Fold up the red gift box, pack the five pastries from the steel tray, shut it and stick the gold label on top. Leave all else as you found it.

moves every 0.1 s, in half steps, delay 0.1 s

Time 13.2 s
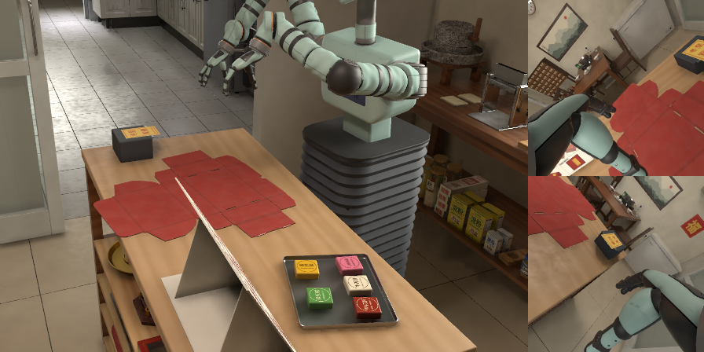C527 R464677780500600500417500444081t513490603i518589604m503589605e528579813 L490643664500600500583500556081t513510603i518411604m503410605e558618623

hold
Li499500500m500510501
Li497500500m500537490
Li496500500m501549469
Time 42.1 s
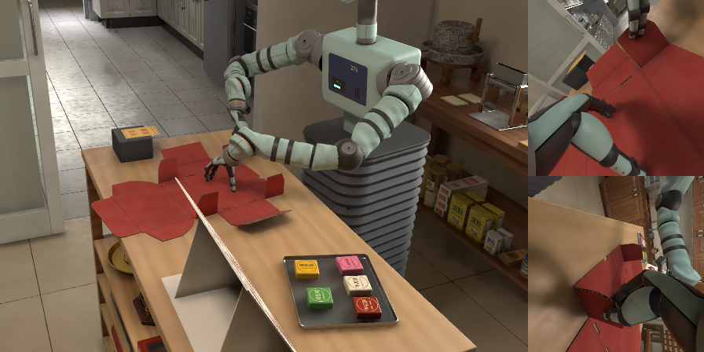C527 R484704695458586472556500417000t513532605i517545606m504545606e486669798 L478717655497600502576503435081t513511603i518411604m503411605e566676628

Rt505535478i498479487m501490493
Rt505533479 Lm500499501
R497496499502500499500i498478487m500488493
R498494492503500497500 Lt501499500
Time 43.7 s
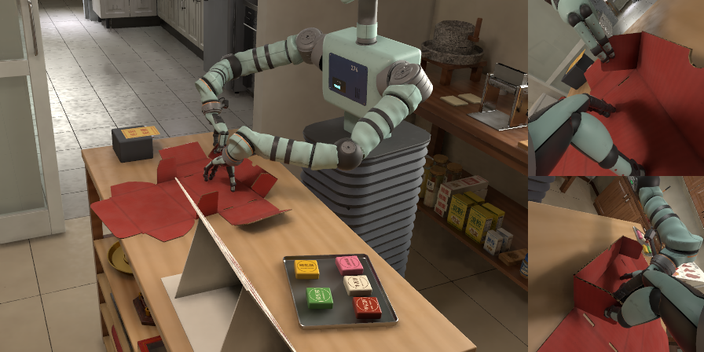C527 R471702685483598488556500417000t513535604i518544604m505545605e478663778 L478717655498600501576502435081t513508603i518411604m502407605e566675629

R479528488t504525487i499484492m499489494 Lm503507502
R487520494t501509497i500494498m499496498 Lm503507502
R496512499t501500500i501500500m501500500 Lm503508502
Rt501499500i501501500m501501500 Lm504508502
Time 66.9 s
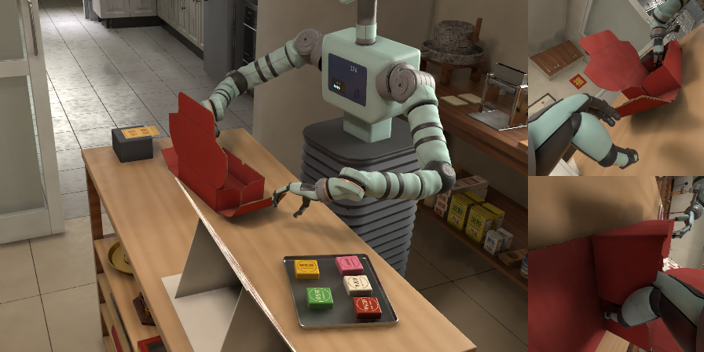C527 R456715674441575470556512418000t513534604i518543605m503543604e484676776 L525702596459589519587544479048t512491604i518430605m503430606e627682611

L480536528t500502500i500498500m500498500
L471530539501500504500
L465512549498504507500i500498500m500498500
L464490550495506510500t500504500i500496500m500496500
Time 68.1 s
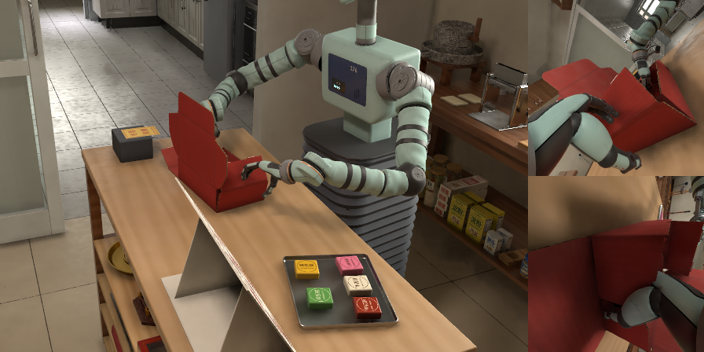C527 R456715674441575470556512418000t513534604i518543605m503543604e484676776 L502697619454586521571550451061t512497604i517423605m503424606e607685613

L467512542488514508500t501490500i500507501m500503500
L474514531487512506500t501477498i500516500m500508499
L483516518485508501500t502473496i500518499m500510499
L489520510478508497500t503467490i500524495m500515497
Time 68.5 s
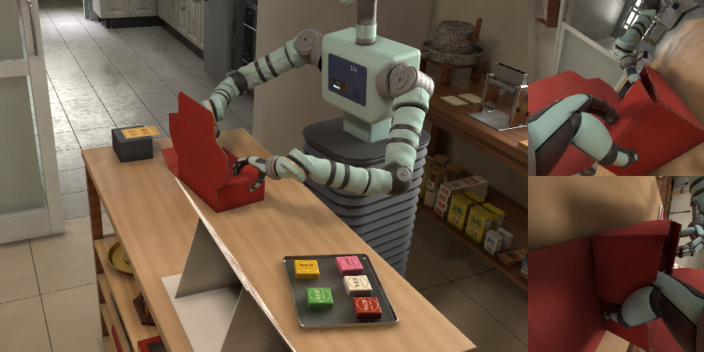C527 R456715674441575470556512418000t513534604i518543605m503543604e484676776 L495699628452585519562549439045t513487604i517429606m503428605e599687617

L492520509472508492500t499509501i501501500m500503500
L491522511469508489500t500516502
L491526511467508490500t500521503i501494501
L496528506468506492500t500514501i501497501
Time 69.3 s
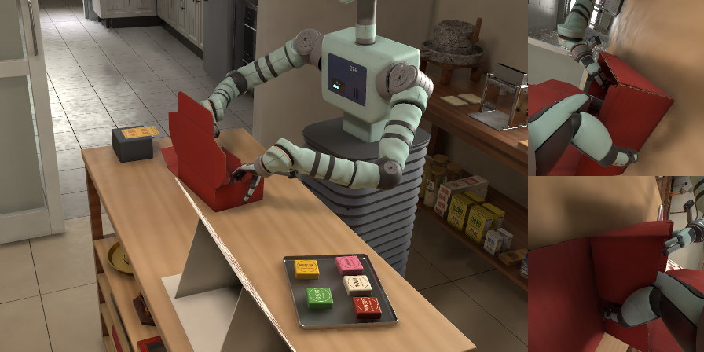C527 R456715675441575470556512418000t513534604i518543606m503543604e484676776 L492711630461591484557510418044t513490605i518432606m503435605e592683616

L506504494492500502500t500495500
L508496491494496506500t500495500m500501500
L505494490489492506500t500496500i500501500
L504494492493494504500t500496500i499501500m500502499
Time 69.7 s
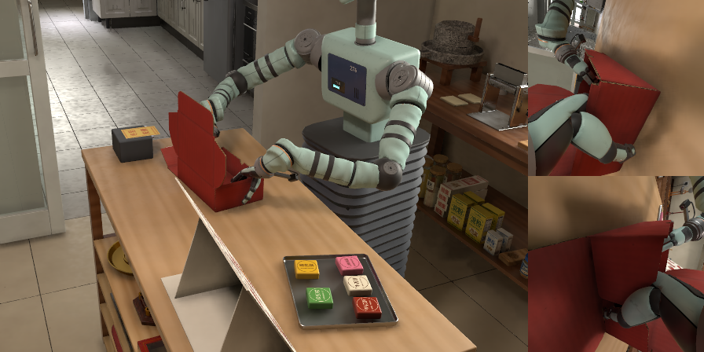C527 R456715675441575470556512418000t513534604i518543606m503543604e484676776 L493713629460588475555502417040t513484605i518429605m503432606e593683616

L503496495t500496500i499501500m500502499
Lt500498499i499504500m500503499
Lt501489497i500511500m500507499
Lt502478492i500519498m500511498
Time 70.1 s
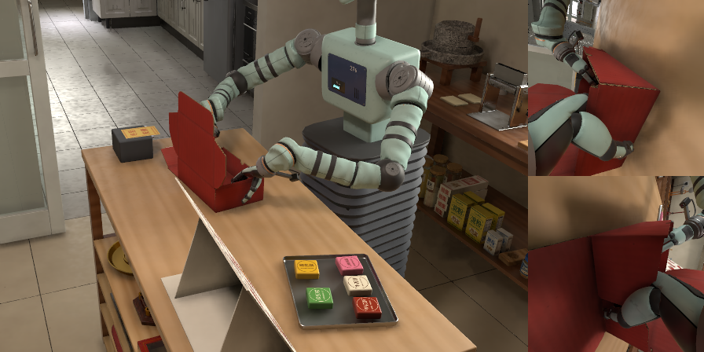C527 R456715675441575470556512418000t513534604i518543606m503543604e484676776 L493713628459587472557500418037t513479604i518428605m503431606e594684616

Lt504469485i499526494m501515496
Lt503473486i499524494
Lt504472485i499523493m500513496
Lt504474487m500511497
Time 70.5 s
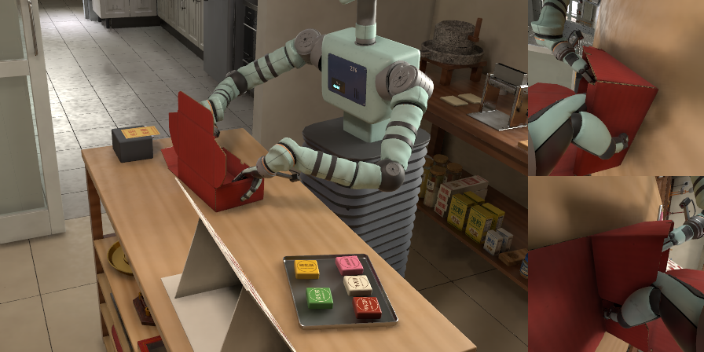C527 R456715674441575470556512418000t513534604i518543606m503543604e484676776 L493713628459587471557500418015t513468601i517440604m504440604e594684616

Rt502533481i497473484 Lt504474486i500520493m500512497
Lt505473485
hold
hold
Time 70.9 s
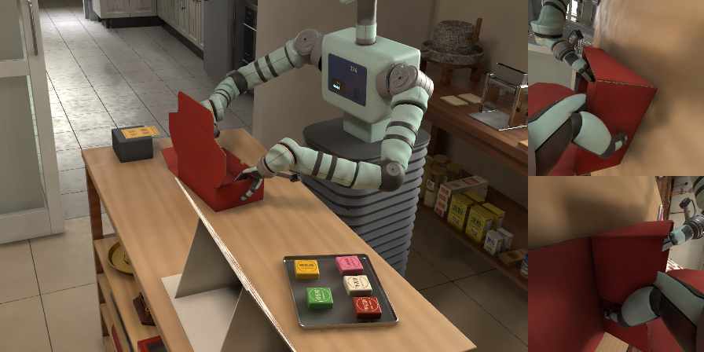C527 R456715674441575470556512418000t513534604i518543606m503543604e484676776 L494713627459587471557500418011t513467601i518443604m504443604e594684615

hold
L496504506497502497500
L492510507492502494500
L492512509487502492500
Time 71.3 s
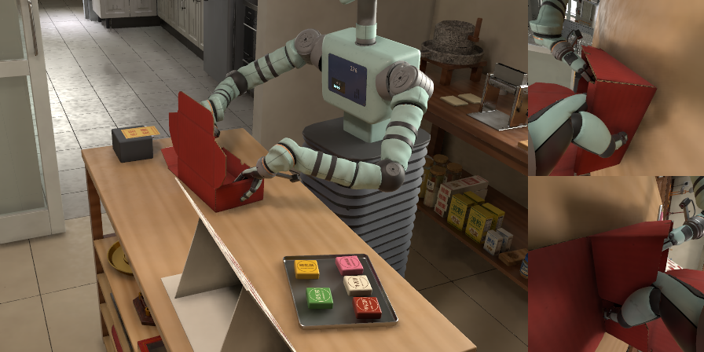C527 R456715674441575470556512418000t513534604i518543606m503543604e484676776 L493713627460587470557498418009t513466601i519444604m504444604e594683616

L492516509486500490500
L494516508491500492500t505474485i498514495
Li499513495
Lt505475486
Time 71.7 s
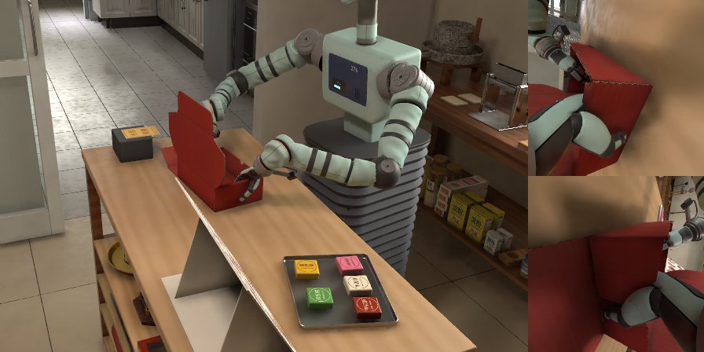C527 R456715675440575470556512418000t513534604i518543606m503542604e484676776 L493714628464586463556488418004t513465601i518449602m504448602e590682616

hold
Lt505474485
Ri497473483m501496498
L496510506503500501500t504476487i499510497m500503499
L496510506511502507500t503483492i499505499m500500501
L496512506521502514500t502489496i499501500m500498501
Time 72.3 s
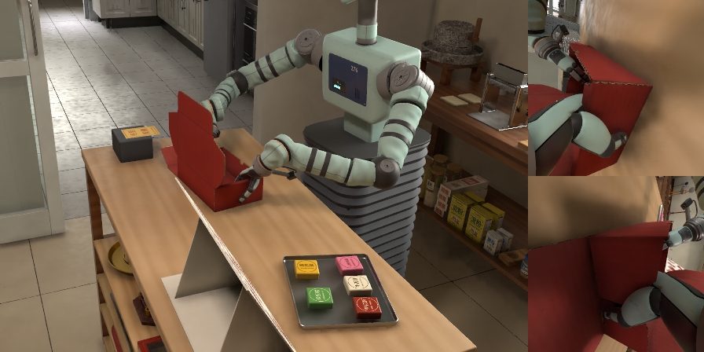C527 R456715675440575470556512418000t513533604i518543606m503542604e484676776 L493715628464586463556488418004t512466601i518450602m504449602e590682616

L496514506526502517500t502492497i500498500m500497501
L495516504527502519500t502493498i500496501m500496501e521532520
L496516501526502521500t502492498i500496501e521534525
L499518498526502521500t502491498i500497501m500497501e520534523
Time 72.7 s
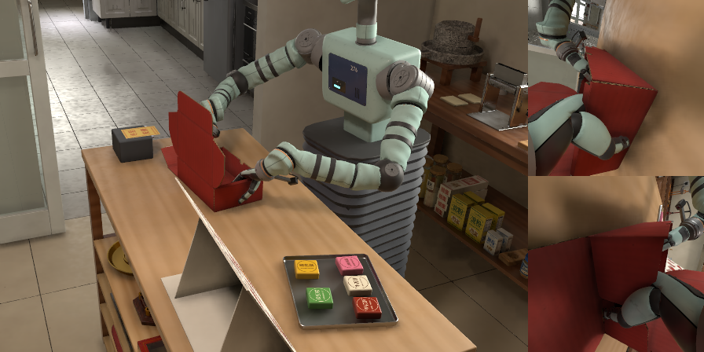C527 R456715675440575470556512418000t513533604i518543606m503543604e484676776 L492714629456587478557508418015t511474604i517447603m504446604e594686617

L501518496528504520500t503490498i500498501
L500520494526504521500i500499500
L500522494516504518500t503489498
L500522494508504512500
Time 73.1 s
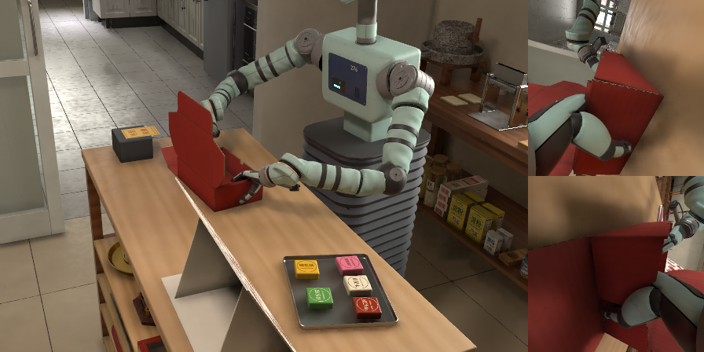C527 R456715675441575470556512418000t513533604i518543606m503543604e484676776 L491714630446584493555529422024t510479605i517442605m504442605e597690620

L500524494i501500500m500501499
Lt503489497
Lt503489498
Li500501500
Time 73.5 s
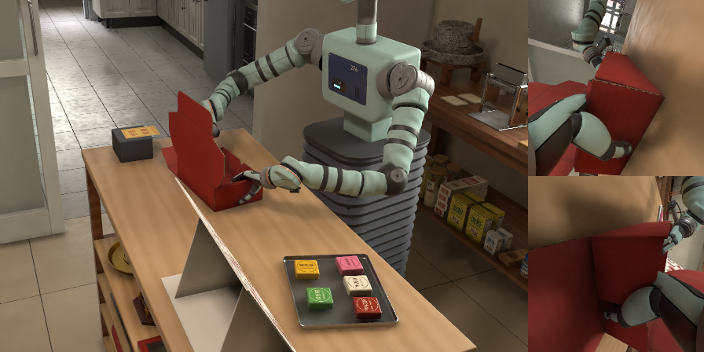C527 R456715675441575470556512418000t513533604i518543606m503543604e484676776 L491713630445583495555532423026t510479605i518441605m504440605e598690620

Lm500502500
L500522494500504506500t503486497i499503500m500503500
L500512494492504501500t505474491i499511497m500507498
L499502496484506495500t506463483i499519494m500512496
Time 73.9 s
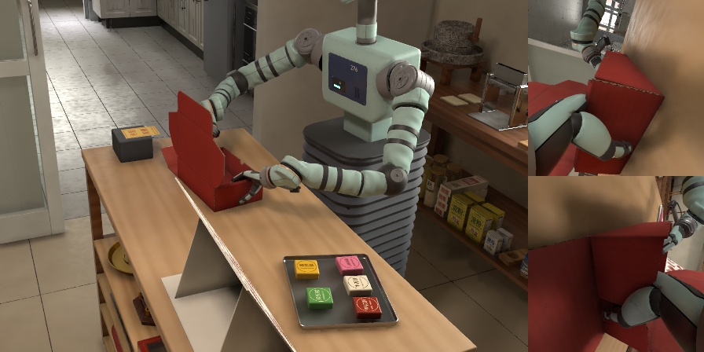C527 R456715675441575470556512418000t513533604i518543606m503543604e484676776 L492714630446584493556529422024t510478605i518441605m504441605e598690620

L497498499479506492500t507462480i500519492m500511495
L499496503478504490500t506463480i500514495m500509497
L499494504477504488500t505464480i500508497
L499494504479504488500i499510497m500505499
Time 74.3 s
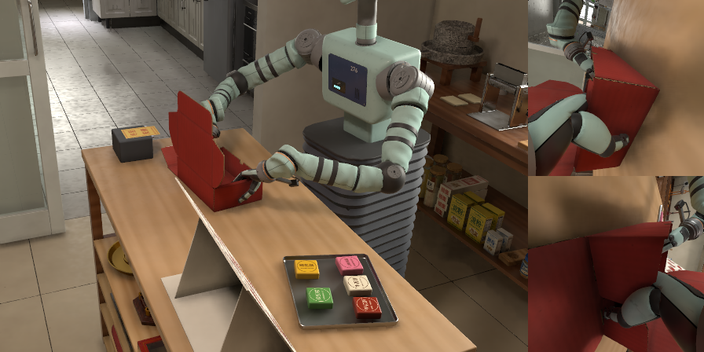C527 R456715674440575470556512418000t513533604i518543606m503542604e484676776 L492714628455587478557509418004t513468603i518453602m503451602e595686617

L498494507487502494500i499513494m501508497
Lt503468481i499515494m501509497
hold
Lt503467480i499514494
hold
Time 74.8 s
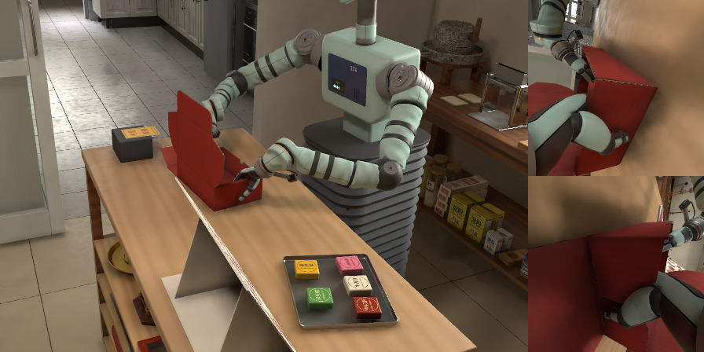C527 R456715675440574470556512418000t513533604i518543606m503542604e484676776 L492713628459587472556500417003t514467603i519452603m504451603e593683616

hold
L499506504506500504500
L499516504513500508500
L499520504516500512500
L497528505516502512500t505466479m500507497
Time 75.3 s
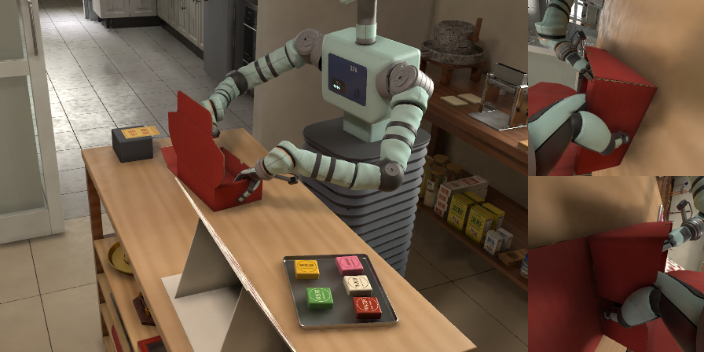C527 R456715675440574470556512418000t513533604i518543606m503542604e484676776 L492714628456586476556506418003t513468604i519453603m504451602e594684616

L497528505511502509500
hold
Rm500497499
hold
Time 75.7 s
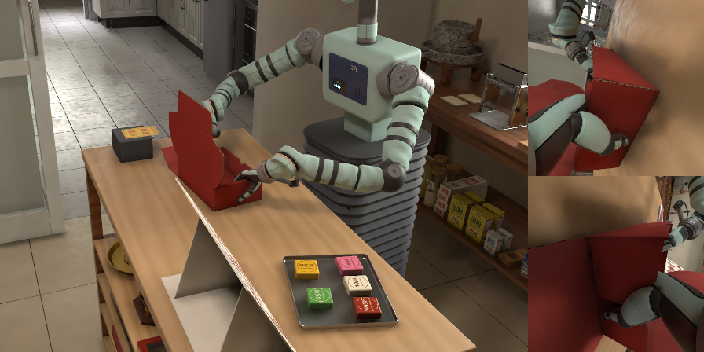C527 R456715675440574470556512418000t513533604i518543606m503542604e484676776 L492714629453586481558514419003t511470604i519455602m504452602e595686617

hold
L495528504510506511500t506468483i498508496m500504498
L495530504518508515500t505472486i498505497m500502499
L495530504518508517500t505474489i498503499m500501500
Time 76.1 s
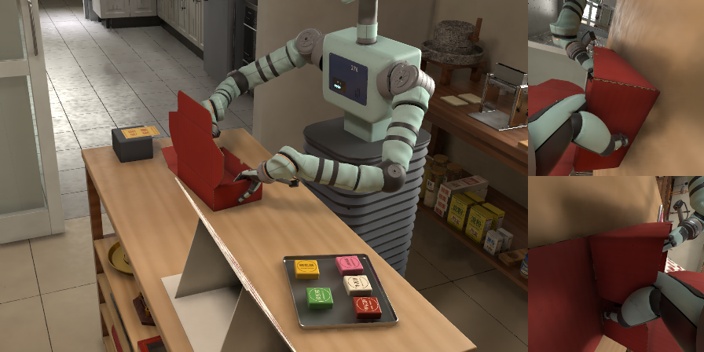C527 R456715675440574470556512418000t513533604i518543606m503542605e484676776 L492714629452586483558516420004t511470604i519455602m504453602e595686618

L493532504517508520500t505475490i499501500
L494532502512508517500t506475491i499500500m499500501
Lt506475491m499500500
Li500500499
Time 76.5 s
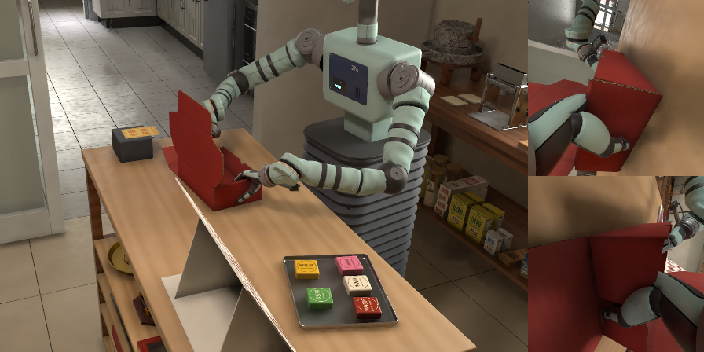C527 R456715675440574470556512418000t513533604i518543606m503542605e484676776 L491714630447584491556526421008t509475605i517455602m504452603e597688619

Lt505476492i501500500
Lm501500500
hold
Lt505476492i500501500
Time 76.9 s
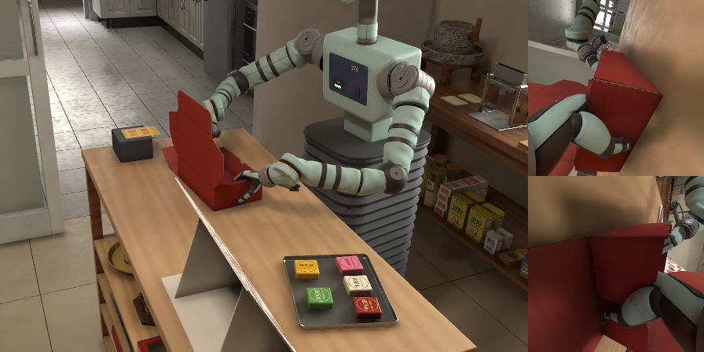C527 R456715675440574470556512418000t513533604i518543606m503542605e484676776 L491714630447584491556526421010t509475605i518453603m503451603e597688619

L496530499t506472489i499503498m500502499
L496516501505506509500t508462481i499511495m500506497
L496502501502506508500t509458477i499513493m500507496
L494498502m500506497
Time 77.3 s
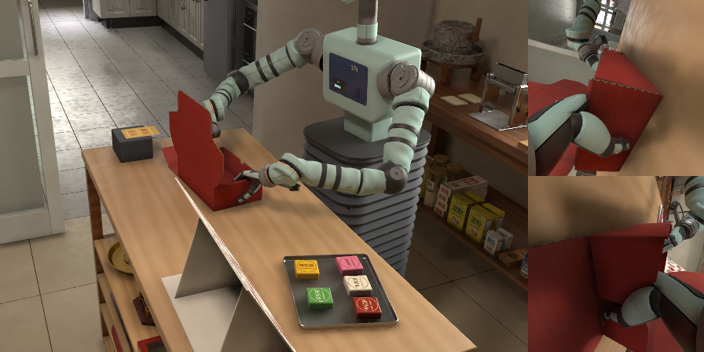C527 R456715675440574470556512418000t513533604i518543606m503542605e484676776 L492714630448585491557526422008t509474605i517455602m504452603e597688619

Li501509495
hold
Lt508460477
Li498508496
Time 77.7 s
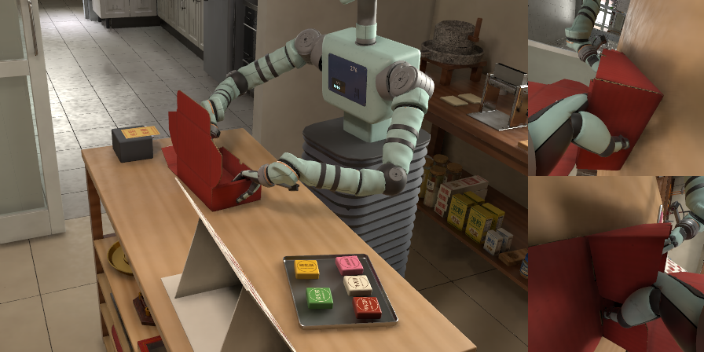C527 R456715675440574470556512418000t513533604i518543606m503542604e484676776 L491713629447584490556526421005t510473605i518457601m504454602e597688618

hold
L500504506504506505500
L500512506496506501500i500509495
L499522504488506495500
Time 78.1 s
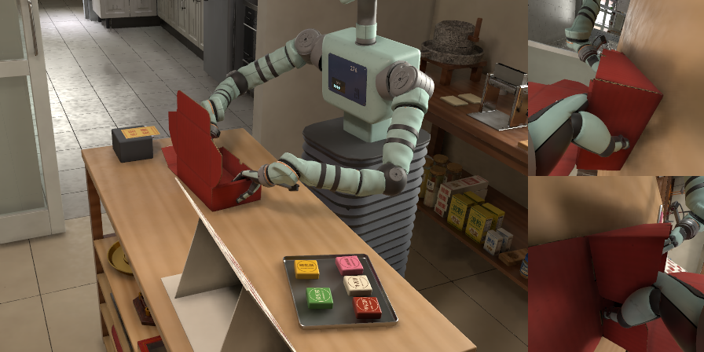C527 R456715675440574470556512418000t513533604i518543606m503542604e484676776 L491713629447584490556526421005t510473605i516457601m504454602e597688618

L500524506482506491500
L498526507477506488500
L498526507475504487500
L498526507472504486500
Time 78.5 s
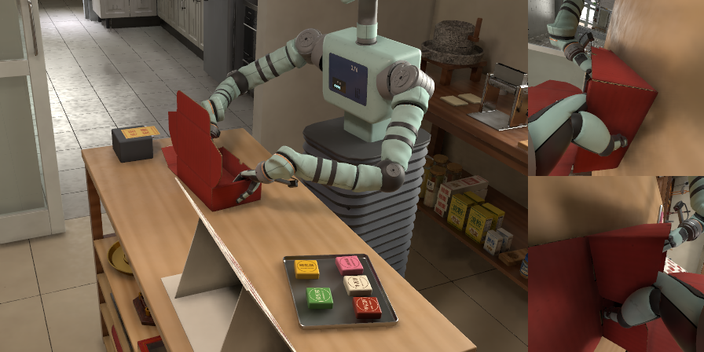C527 R456715675440574470556512418000t513533604i518543606m503542604e484676776 L491714629455587480556510418003t509469604i517454602m504452602e594684617

L496526508472504486500t509465479
L496526506474502485500
L497522505484502490500
hold
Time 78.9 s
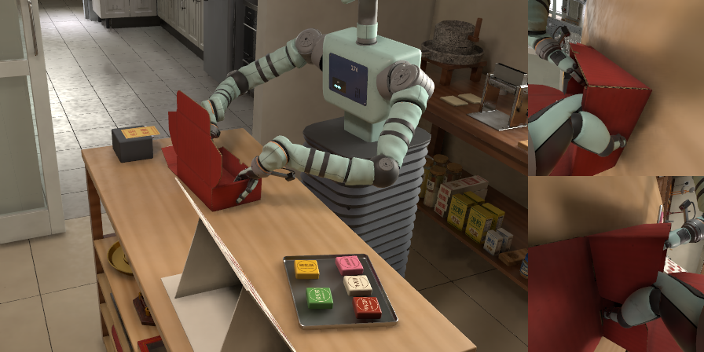C527 R456715675440574470556512418000t513533604i518543606m503542604e484676776 L492716629465586463555487417003t508468603i517453602m504452602e589681616

hold
Rt501533480i497472482
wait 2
R498500501500500500500 L496520506
hold
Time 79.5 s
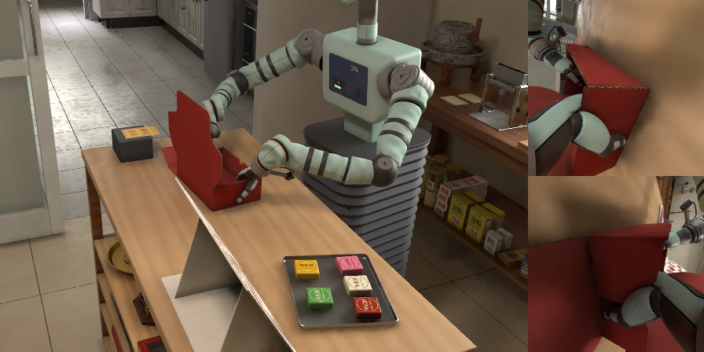C527 R456715675440574470556512418000t513533604i518543606m503542604e484676776 L492716629465586463554486417003t508468603i517452602m504452602e588680616

hold
hold
R498500501500500500500
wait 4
Rt499518492i499485493m500499499
Rt499500500i500499500m500499500 Lt510466480
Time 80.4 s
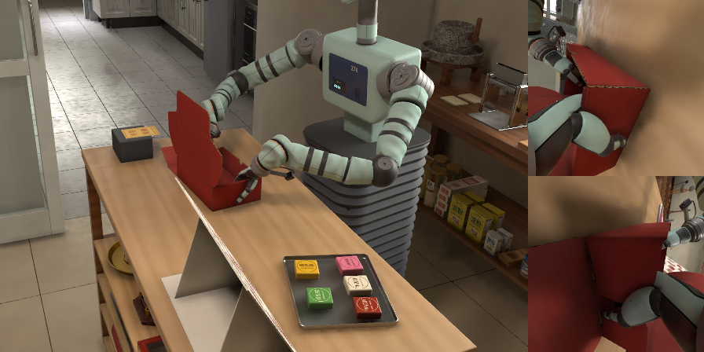C527 R456715675440575471555512418000t513534604i518543606m503542605e484676776 L492716629464586463554486417003t508468603i517453602m504452602e588680616

Rt500499500i501501500m500501500
Rt500498500i501501500m500502500 Lt509467481i500513495m500505498
Rt500499499i500501499
Rt500499499i500506500m500503500
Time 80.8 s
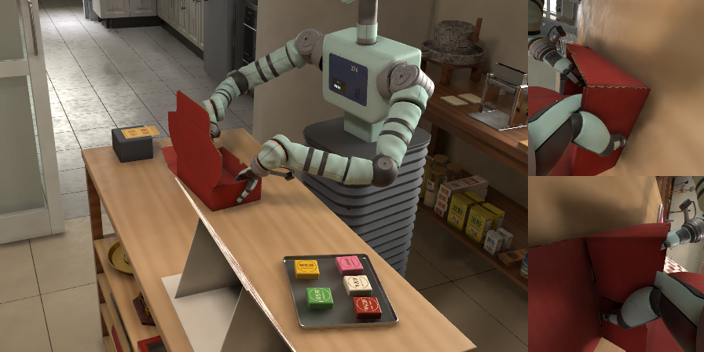C527 R456715675440575471556512418001t513530605i517544606m503543605e484676776 L492716629464586463554486417003t508468603i517453602m504452602e588680616

Rt499493499i500513499m500509500
Rt499487499i501520497m500514500
Rt499486500i501512498
Rt500489500
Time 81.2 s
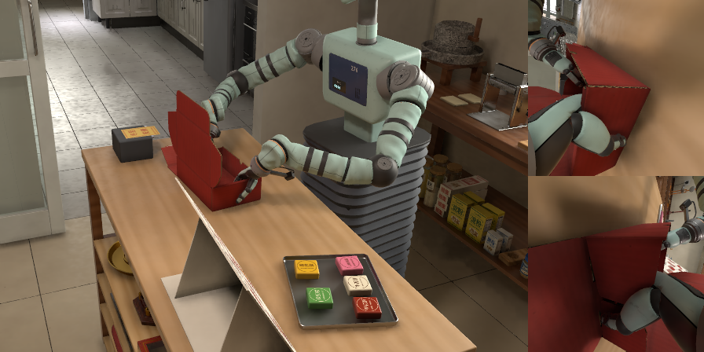C527 R456715675440574471556512418017t513524604i517554605m503552605e484676776 L491716629465586463554486417003t508468603i518452603m504452602e588680616

Rt500498501i500500501
Rt500503501m501501501
R496484501500502494500t501509500i500499500m501499500 L496514501503500503500
R494456502499508484500t501514498i500496499m501497499 L497504497516500510500
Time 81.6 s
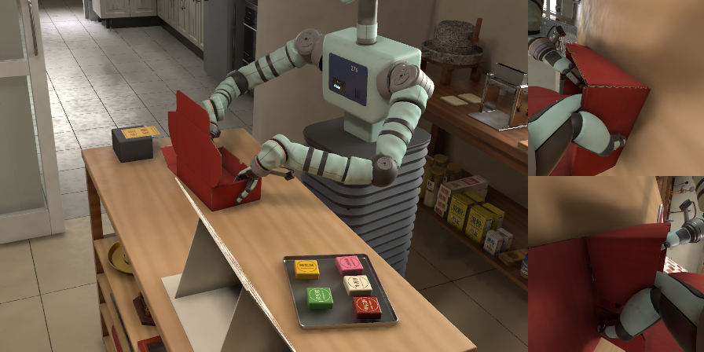C527 R456715675440574470556512418031t513516605i518559605m503559605e484676776 L491716629465586463554486417003t508468603i518452603m504452602e588680616

R496432499500514475500t501510498 L496500495518500511500
R497422499501516470500t500502499i500499500m499500500 L498502494509500508500
R499422503498514469500t499493501i500504501m500504501 Lt509469483m500508497
R495428512496514470500t499491501i500505501m500505501
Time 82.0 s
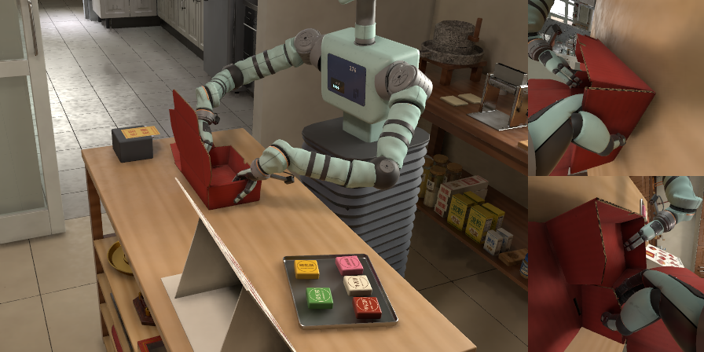C527 R455702675451584475549503413017t514527603i518556604m504556604e480669775 L490715629459587471555498416003t508467603i518452603m504450603e591682616

R487448532491512471500t499492501i500505501
R479472553482510476500i500503500m500502500
R474490569476508478500t500497500i500502500m500502500
R472498574474506479500
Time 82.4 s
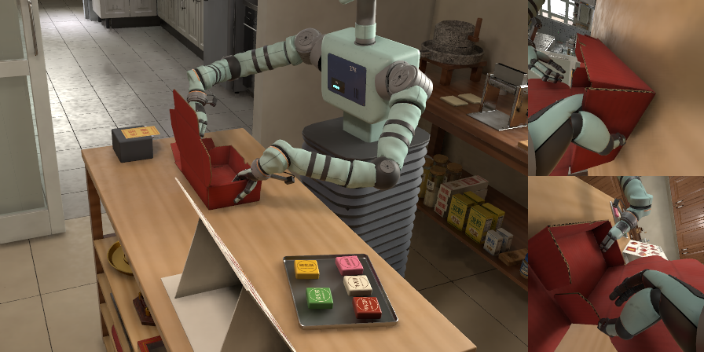C527 R453691682468590472540486409031t512518604i518562605m504561605e479664782 L490715629459587471555498416003t508466603i518452603m504449603e591682616

R472500574472506480500t500498500i500502500m500502500
R472502574475508481500i500501500 L504502499
R474514574477508480500i500501500
R475530571476508478500 L504502499501502502500
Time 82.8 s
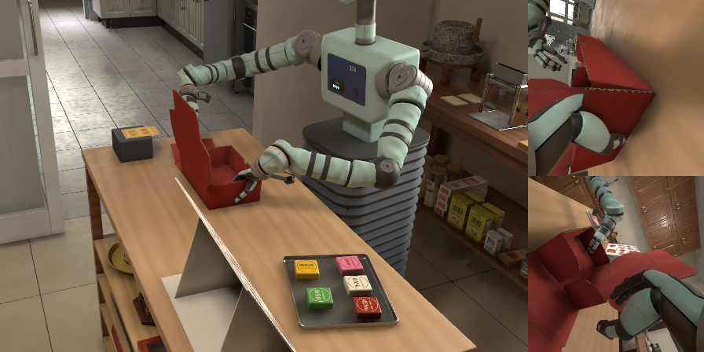C527 R447691698480587456531463413035t512516604i518563605m504563605e485669797 L490715629459587471555498416003t508466603i518452603m504449603e591682616

R481552563478508478500 Li498514493m500510496
R485574551484508478500
R492566534491506484500
R498532513496504493500
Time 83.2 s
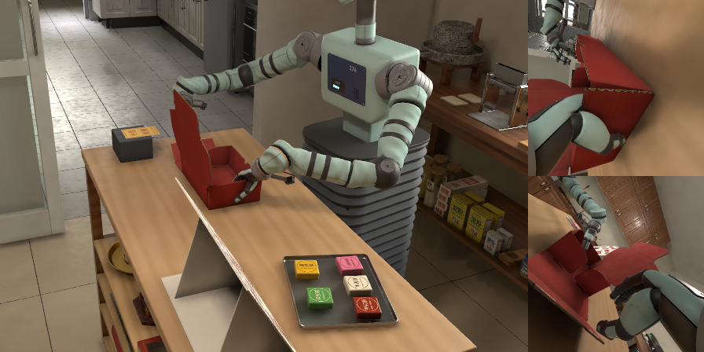C527 R442702711492582443518445419036t512515604i518564605m504564605e494679803 L490715629459587471554498416003t508467603i515452603m504450603e591682616

hold
R504498499
hold
R512502498500502500500t501503500i500498500m500499500 L502506499
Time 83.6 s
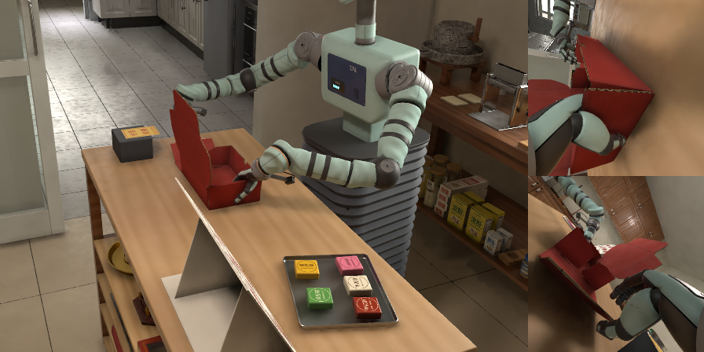C527 R442706713493580441515442420036t512515604i518564605m504564605e496681802 L490715629459587471554498416003t507467603i514452603m504450603e591682616

R528512495500508500500t501513498i500492499m500496499 L502514499501500502500
R538520494500512500500t500504500i500496500m500495500 L502518499
R542522493500514500500t501509498i500494499m500496499 L502518499t510468481m500507497
R531516492500510500500t500497501i500500501m500499501
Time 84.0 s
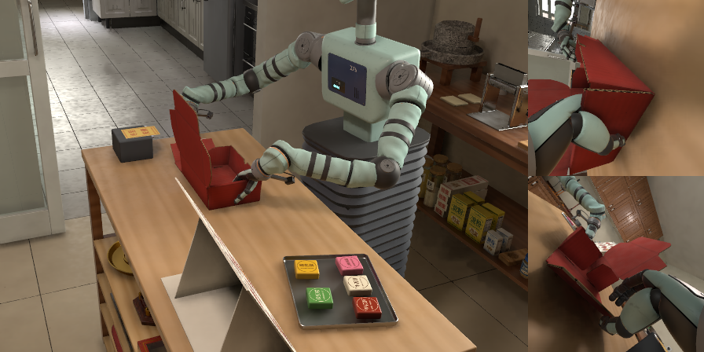C527 R447708713490580441511442419024t513523604i518558605m504560605e499684806 L490716629459587471554498416003t507467603i514452602m503450603e591682616

R513506496t500505499i500496499m500498500
Rt499496501i500502500m500500501
R501498497i500502500
Rt500502501i500498501m500495500
